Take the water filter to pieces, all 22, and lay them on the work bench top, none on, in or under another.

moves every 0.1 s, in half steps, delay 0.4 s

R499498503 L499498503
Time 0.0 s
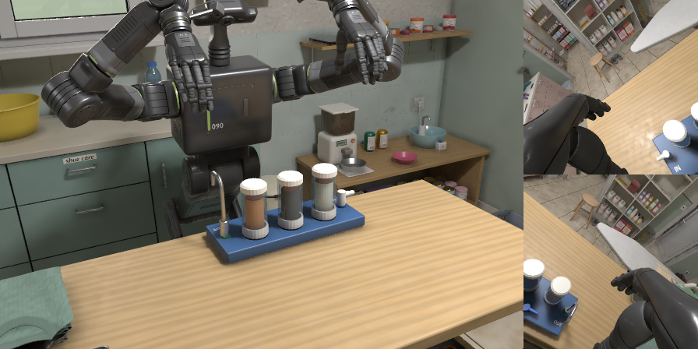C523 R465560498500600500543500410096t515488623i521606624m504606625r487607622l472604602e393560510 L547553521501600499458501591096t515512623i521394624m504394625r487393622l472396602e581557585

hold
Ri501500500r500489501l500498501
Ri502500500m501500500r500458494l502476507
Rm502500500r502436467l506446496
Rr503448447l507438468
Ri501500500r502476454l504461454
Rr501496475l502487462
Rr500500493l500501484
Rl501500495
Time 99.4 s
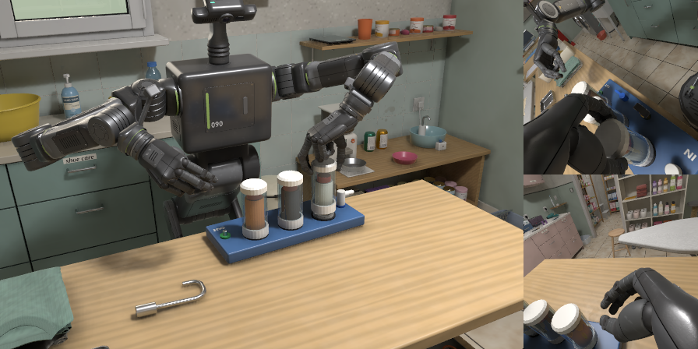C523 R469596476571564531542498409006t515536624i524558626m506558626r490541566l478539559e362592525 L531603509499600499598502522050t514487624i524423626m506422626r490458556l478458551e580558583

L500496504
hold
hold
L501492502500498500500e496488502
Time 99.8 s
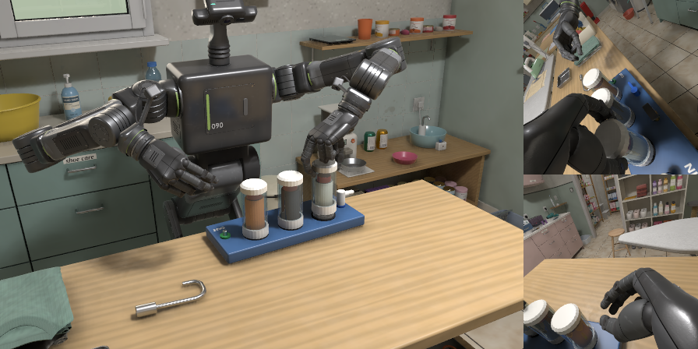C523 R469597476570564531542498409006t515536624i524558626m506558626r490541566l478539559e362593525 L531604509498600499591502542050t514487624i524423626m506422626r490458556l478458551e582557587

L501486502500494500500
L501478502499492498500
L502478504499490498500
L502472504500488500500
L502470504500486500500
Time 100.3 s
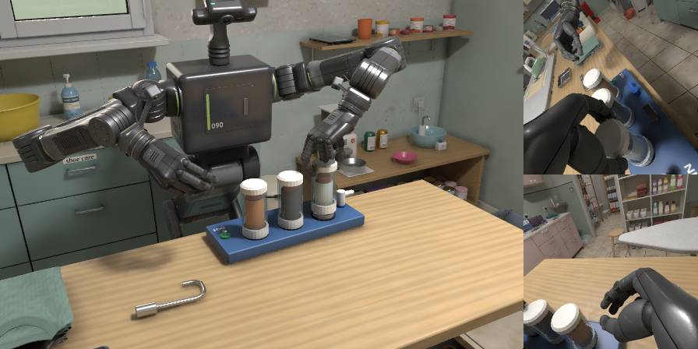C523 R469597476570564531542498409006t515536624i524558626m506558626r490541566l478539559e362593525 L531603509498600499590502543050t514487624i524423626m506422626r490458556l478458551e582556587

L503464501500482500500
L501460502500482500500
L500460504500482500500
L500460504500482500500e492472515
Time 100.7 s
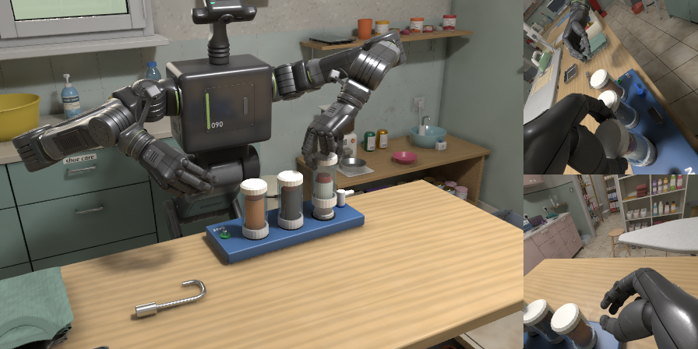C523 R469597476570564531542498409006t515536624i524558626m506558626r490541566l478539559e362593525 L531599509499600499587501549050t514487624i524423626m506422626r490458556l478458551e582553589

L499458503498480501500
L500458500500482500500
L500456500500482500500
L501460502500482500500
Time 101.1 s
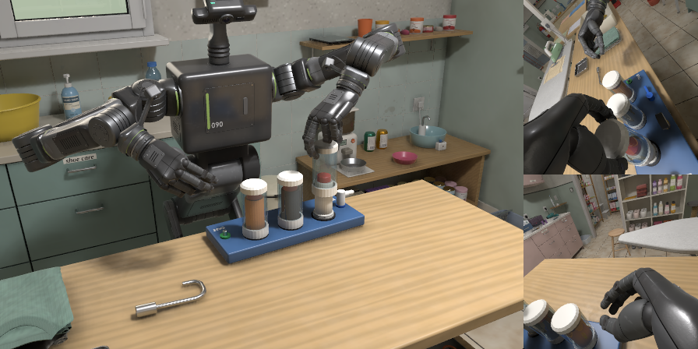C523 R469597476570564531542498409006t515536624i524558626m506558626r490541566l478539559e362593525 L531592509499600499580501560050t514487624i524423626m506422626r490458556l478458551e581548591

L500460504498482501500
L500460504500482500500e488468516
L503464505500482500500
L502472504499486498500
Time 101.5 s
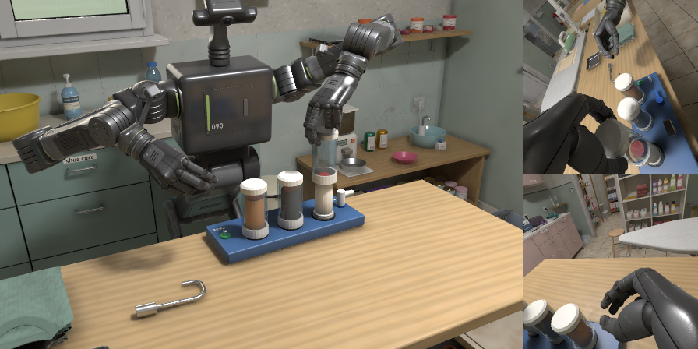C523 R469597476570564531542498409006t515536624i524558626m506558626r490541566l478539559e362593524 L531584509499600499572501570050t514487624i524423626m506422626r490458556l478458551e580543594

L502486504
L501494502500498500500
hold
hold
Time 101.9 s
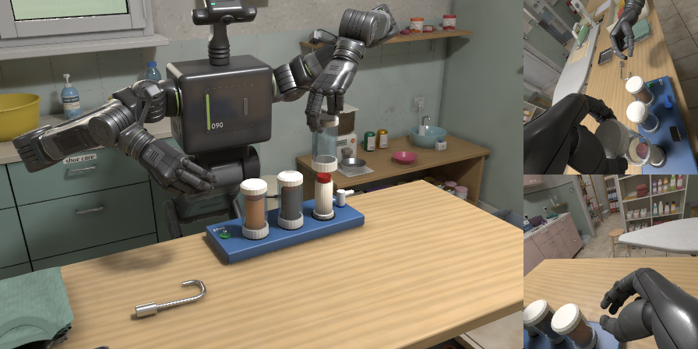C523 R469597476570564531542498409006t515536624i524558626m506558626r490541566l478539559e362593525 L531577509499600498562502578050t514487624i524423626m506422626r490458556l478458551e577537597

R503494505500502504500t500498500i500501500m500501500 L511496503500496500500
R506490506498506508500t500497500i500503500m500502500 L525496500500490500500
R511488508498512513500t500493500i500507500m500507500 L544494497500484500500
R516488509497516515500t500498500i500502500m500502500 L557494492500480500500
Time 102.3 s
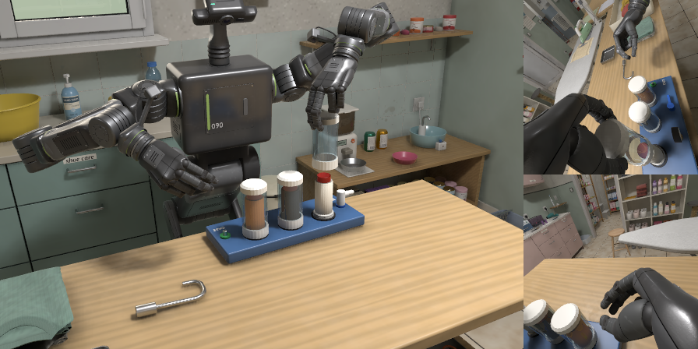C523 R469597476570564531542498409006t515536624i524558626m506558626r490541566l478539559e362593525 L531576509500600498561502579050t514487624i524423626m506422626r490458556l478458551e577536597

R518486513497518520500t500494500i500506500m500506500 L570496487500474500500
R518484513496522523500t500498500i500501500m500502500 L579500482500470500500e503500510
R518482513495524525500t500492500i500507500m500507500 L588502482499468498500
R519482515494526526500t500498500i500501500m500501500 L595504482499468498500
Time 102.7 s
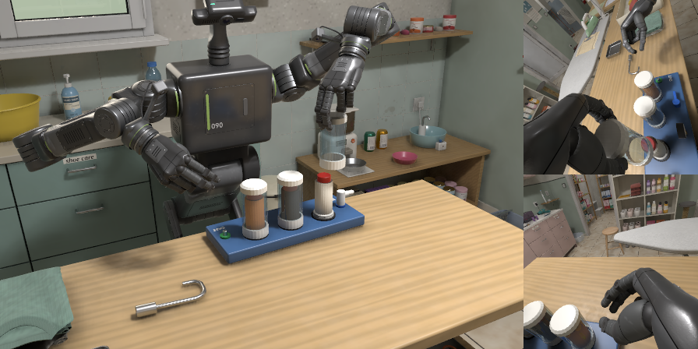C523 R470596477568568527537500407015t515532624i524562626m506562625r490541566l478539559e363592523 L536576508500600499554501584050t514487624i524423626m506422626r490458556l478458551e578536598

R519480515494526526500t500494500i500506500m500506500 L596512484499468498500e507506505
R519482515496524527500t500499500i500501500m500501500 L594520485500466500500
R518484513496524527500t500493500i500507500m500507500 L589526484500468500500
R518488513496526527500t500498500i500502500m500501500 L586532483499470498500
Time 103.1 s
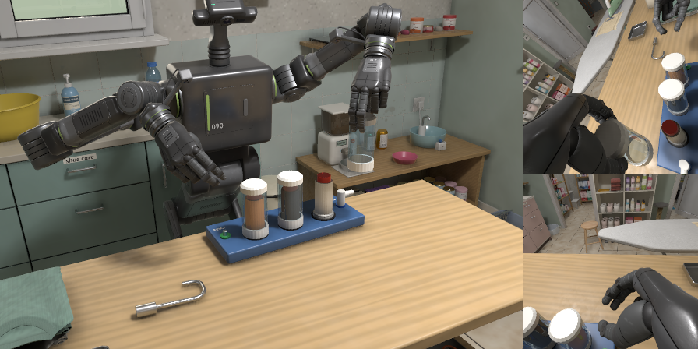C523 R474594478559579515522502402024t515527624i524566626m506567626r490541566l478539559e369589518 L552576504500600499536501593050t514487624i524423626m506422626r490458556l478458551e579537600

R518490513495526525500t500494500i500507500m500506500 L583534485499472498500
R519490515497528524500t500499500i500501500m500501500 L579534487499472498500
R518492516501530518500t500493500i500506500m500507500e561456483 L578532489497470499500e509528488
R517494514505532513500t500498500i500501500m500501500e553448489 L578532492500470500500e514536488
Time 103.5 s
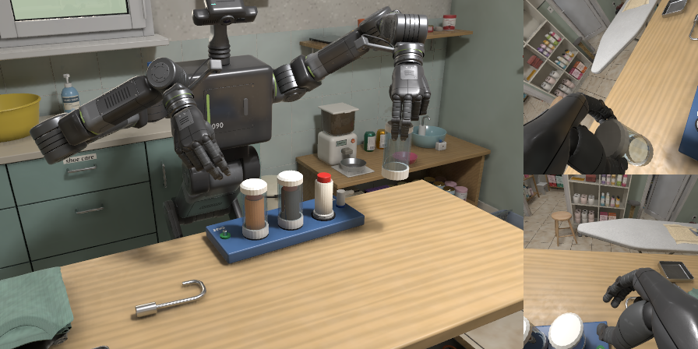C523 R477591480546589503504501400033t515523624i524571626m506571626r490541566l478539559e381583511 L571581500500600499514501599050t514487624i524423626m506422626r490458556l478458551e581539600

R512498509507532510500t500493500i500506500m500506500e549450494 L579534491500470500500
R514496508507532510500t501499500i500501500m500501500e551450497 L580532488499470498500e504528477
R514504508508534511500t501494500i500506500m500507500e555456500 L580540488499470498500
R516496509506534511500t500499500i500501500m500501500e557450503 L576528486499472498500
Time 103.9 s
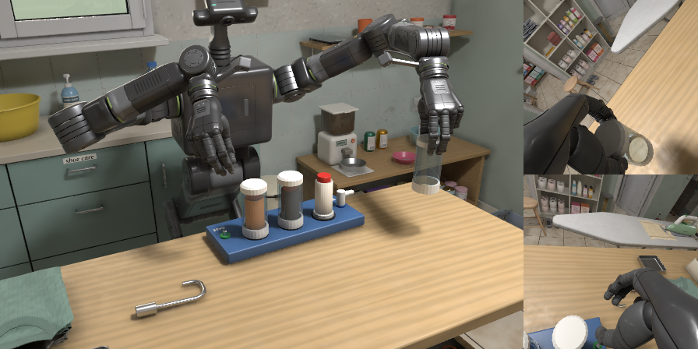C523 R480590482532595495484500401043t515518624i524576626m506576626r490541566l478539559e394575506 L588589496501600499493502600050t514487624i524423626m506422626r490458556l478458551e582544598

R516506512507534510500t500493500i500507500m500506500e557458503 L572542490500472500500e496542463
R516504509507534510500t500490500i500510500m500510500e557460505 L565550490500472500500
R517500507507534510500t500485500i500515500m500515500e555452513 L548548492499482498500e500542475
R515498510506534511500e553444519 L527544495
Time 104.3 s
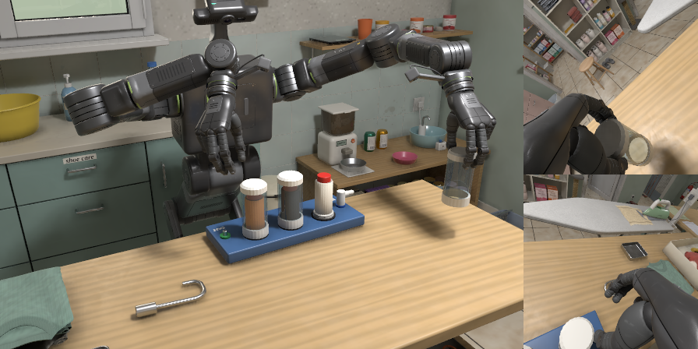C523 R483590483524597493461503408052t515514624i524580626m506581626r490541566l478539559e404565506 L604595494501600499473502596050t514487624i524423626m506422626r490458556l478458551e584550595

R510508510508534511500e554454520 L510556501
R514494508507534510500e555448525 L502532499
R512504509507534510500e556458524 L496528502
R511504508505534509500e557462526 L496516502
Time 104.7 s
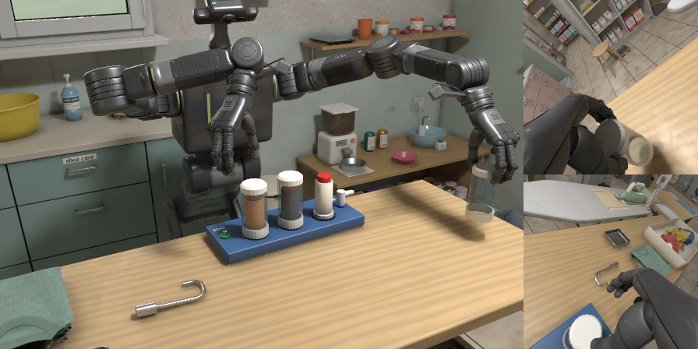C523 R486592484515599493440504420076t515502625i524593626m506593626r490541566l478539559e415556507 L616605491501600499459502591050t514487624i524423626m506422626r490458556l478458551e583556589

R508506507507534510500e557470526 L496508502
R507506505507534510500e556476527 L496502502
R510510506504532507500e554484523
R513518507502530504500e551496518
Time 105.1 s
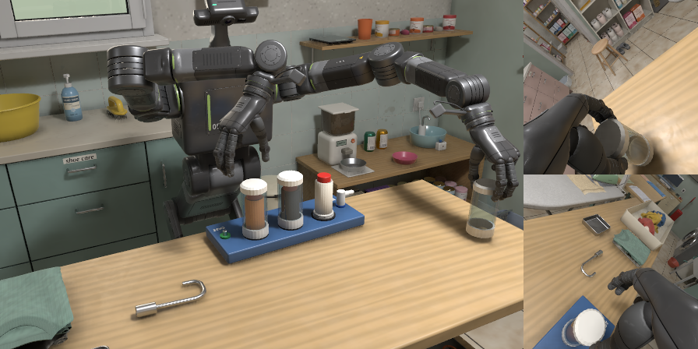C523 R489593486507600496422503437084t515497624i524596626m506596626r490541566l478539559e426546512 L618613491501600499459502591050t514487624i524423626m506422626r490458556l478458551e584561588

R510524506501526502500e542500514
R505524502501524502500e534502511
R500518500500518500500e524500510
R496514502502512499500
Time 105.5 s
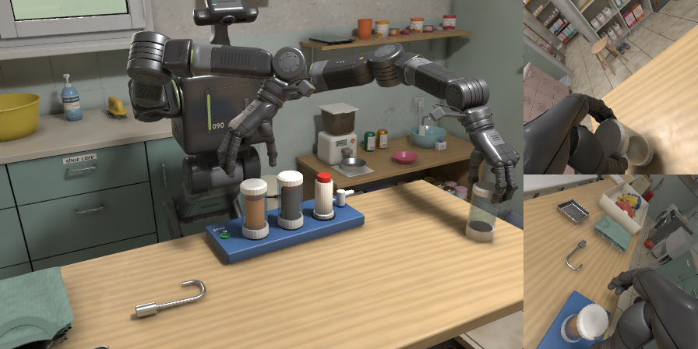C523 R491595487500600499410500457084t515497624i524596626m506596626r490541566l478539559e437541517 L618615491501600499459502591050t514487624i524423626m506422626r490458556l478458551e584562588

hold
R496498500500502500500 L496492502500498500500
R496498502
L496496502500500500500
